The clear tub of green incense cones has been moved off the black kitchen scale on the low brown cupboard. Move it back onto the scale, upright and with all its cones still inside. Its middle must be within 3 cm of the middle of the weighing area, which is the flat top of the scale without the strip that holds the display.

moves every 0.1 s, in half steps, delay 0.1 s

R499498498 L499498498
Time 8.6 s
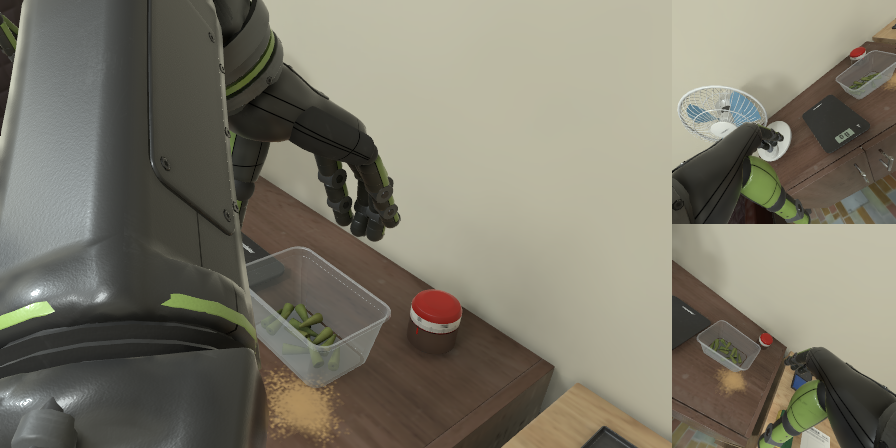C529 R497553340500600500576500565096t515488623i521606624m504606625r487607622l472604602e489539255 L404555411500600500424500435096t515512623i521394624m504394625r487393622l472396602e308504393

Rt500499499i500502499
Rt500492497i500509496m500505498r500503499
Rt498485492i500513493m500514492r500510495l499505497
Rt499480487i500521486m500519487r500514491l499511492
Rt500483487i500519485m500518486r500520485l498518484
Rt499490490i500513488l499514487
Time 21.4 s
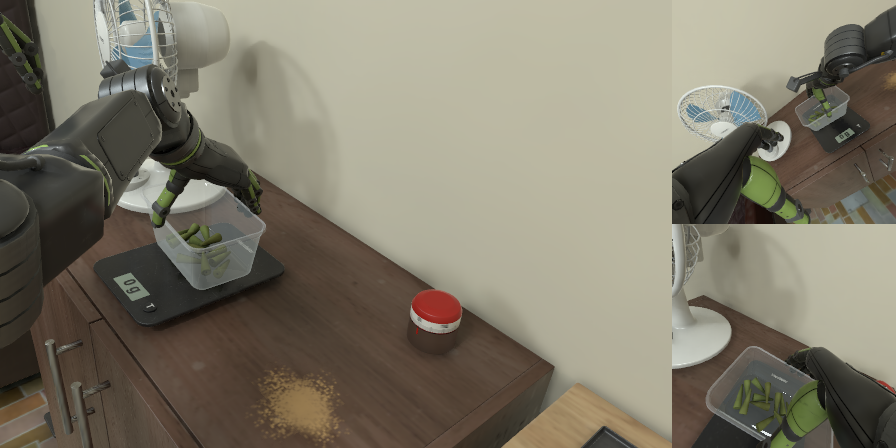C529 R465595422482596521576500565096t516481619i521605624m504600626r488600622l473600605e450549318 L404555412500600500424500435096t515512623i521394624m504394625r487393622l472396602e308504393

R500502496m500497500l500501499
R499502494l500503498
hold
R500500496l499504498
R501502497
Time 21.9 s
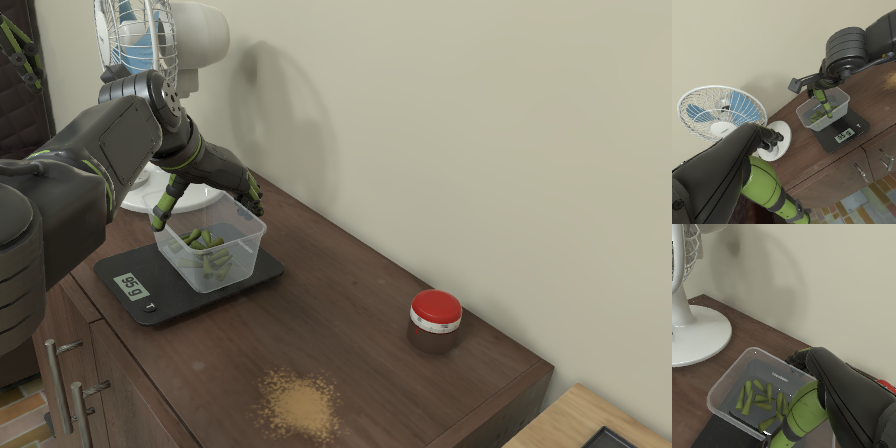C529 R465596422482596521576500565096t516481620i521605624m504600626r488601622l473604602e450550318 L404555412500600500424500435096t515512623i521394624m504394625r487393622l472396602e308504393

hold
R498496496m501497500r500498501l500498501
hold
hold
Rl500501499
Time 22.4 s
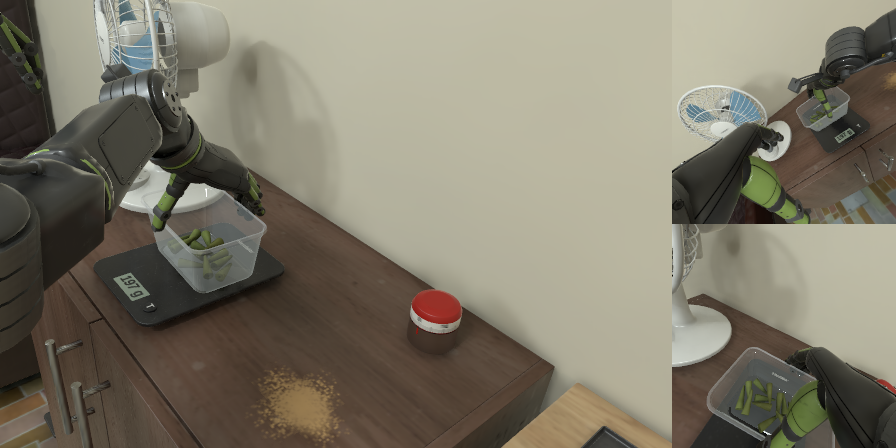C529 R465596422482596521576500565096t516481620i521605624m504600626r488601622l472604602e450550318 L404555412500600500424500435096t515512623i521394624m504394625r487393622l472396602e308504393

hold
hold
Rt499504501i500497501m500498500r500499500
Rt500501500i500499500m500499500
Rt500499499i500501499m500501500r500501500l500501500
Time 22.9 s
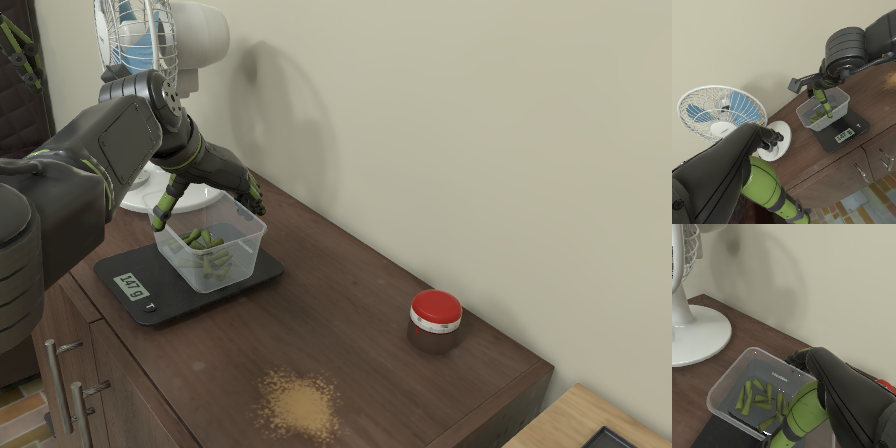C529 R465596422482596521576500565096t516481620i521605624m504600626r488601622l472606601e450550318 L404555412500600500424500435096t515512623i521394624m504394625r487393622l472396602e308504393

Rt500496498i500503498m500503500r500503500l500503498
R500498496t503495497i500506497m500507499r500507499l500505497
Rt501487491i500518489m500521489r500520489l499512490
Rt499490492i500516490m500518490r500518490
Rt496494495m500513491l499509492
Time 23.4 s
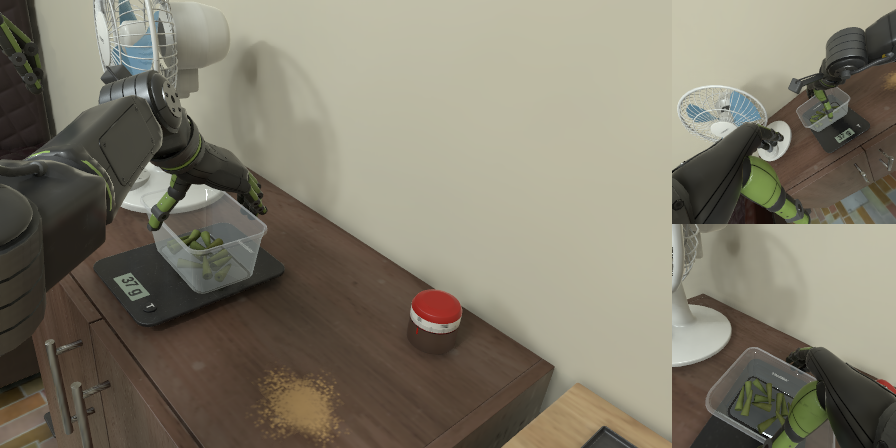C529 R465596422482596521576500565096t518474616i521613620m504609623r488609620l472611598e450550318 L404555412500600500424500435096t515512623i521394624m504394625r487393622l472396602e308504393

Rt498498498m500507495r500507495l499504496
Rt499501501
Rm500503498
hold
hold
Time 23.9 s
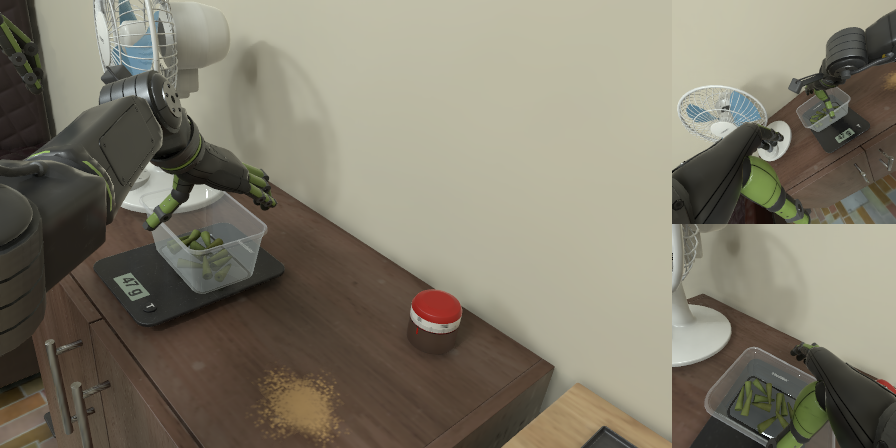C529 R465596422482596521576500565096t515469612i521624612m504625613r488625610l470621589e450550318 L404555412500600500424500435096t515512623i521394624m504394625r487393622l472396602e308504393

R498492496
R498486496
R497474495
R500462491
R502450486
R503444483
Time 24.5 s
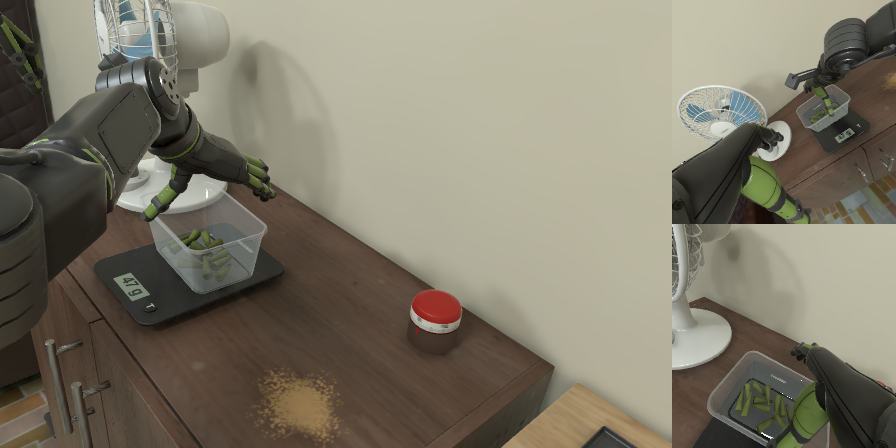C529 R465591421482596521576500565096t515469612i521624612m504625613r488625610l470621589e451548317 L404555412500600500424500435096t515512623i521394624m504394625r487393622l472396602e308504393

R506440479
R509436473e524458482
R510436462
R512438452
R514442442
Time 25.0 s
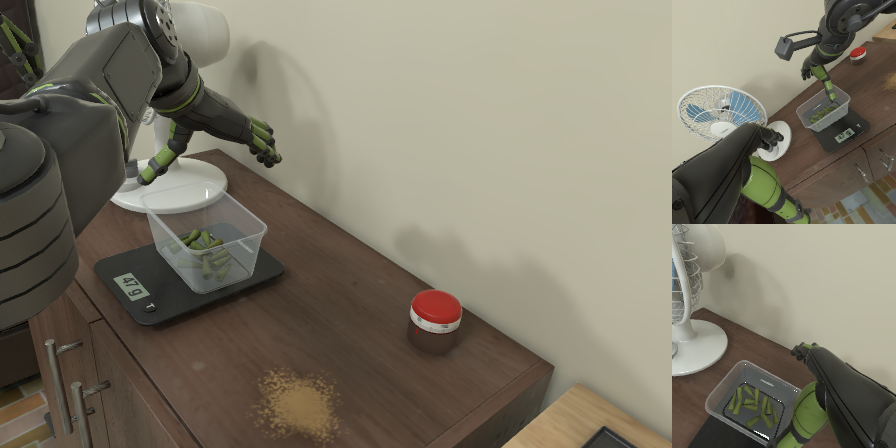C529 R467576415483596521576499565096t515469612i521624612m504625613r488625609l470621589e459538312 L404555412500600500424500435096t515512623i521394624m504394625r487393622l472396602e308504393

R519450438
R521460434
R523468433
R522472436
R520474439
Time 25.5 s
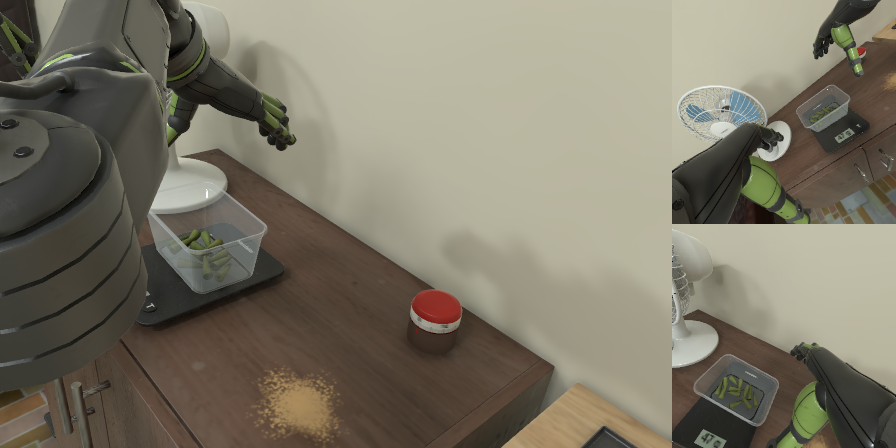C529 R472564399483596521576499565096t515469612i521624612m504625613r488625609l470621589e472532297 L404555412500600500424500435096t515512623i521394624m504394625r487393622l472396602e308504393

R517480443
R516484446
R513488454
R509490460
R506492471
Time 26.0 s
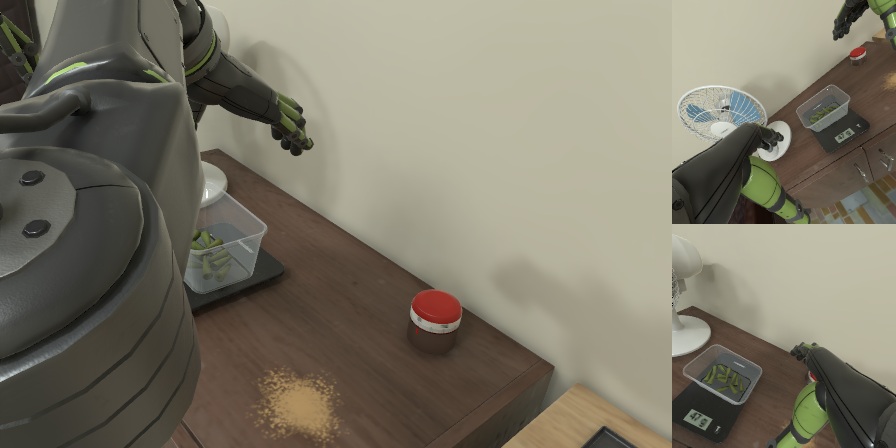C529 R476559385483596521576499565096t515469612i521624612m504625613r488625609l470621589e480530284 L404555412500600500424500435096t515512623i521394624m504394625r487393622l472396602e308504393

R502494481
hold
R500498496
hold
hold
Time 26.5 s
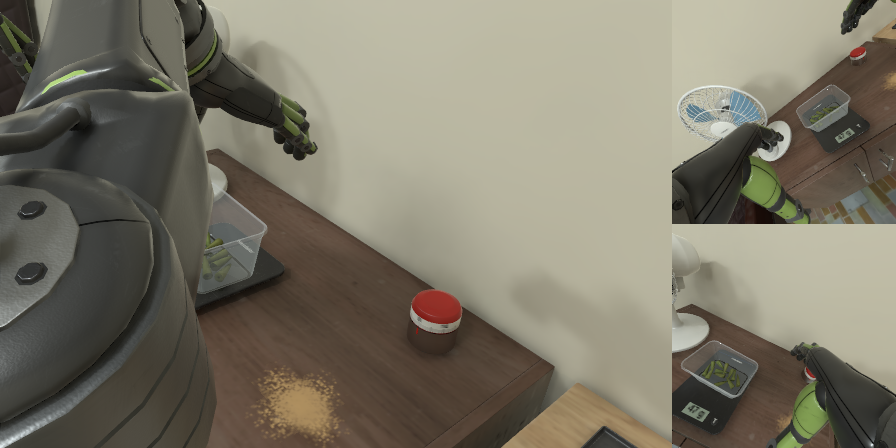C529 R477558381482596521576500565096t515469612i521624612m504625613r488625609l470621589e482530281 L404555412500600500424500435096t515512623i521394624m504394625r487393622l472396602e308504393

hold
hold
hold
hold
hold
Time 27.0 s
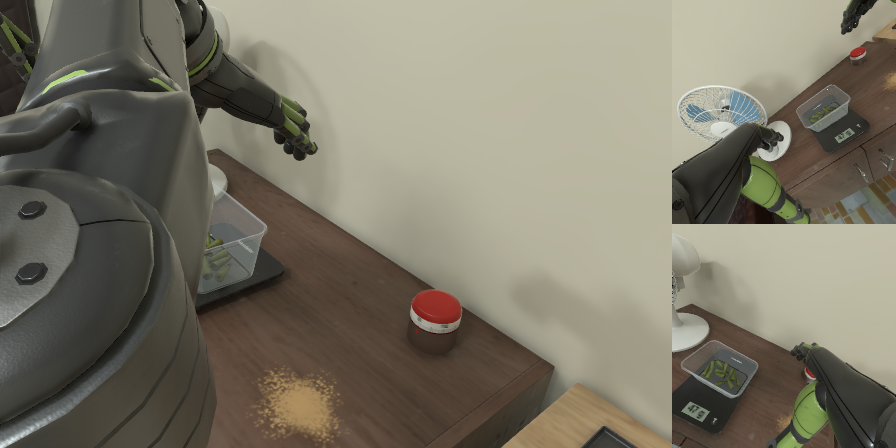C529 R477558381482596521576500565096t515469612i521624612m504625613r488625609l470621589e482530281 L404555412500600500424500435096t515512623i521394624m504394625r487393622l472396602e308504393

done
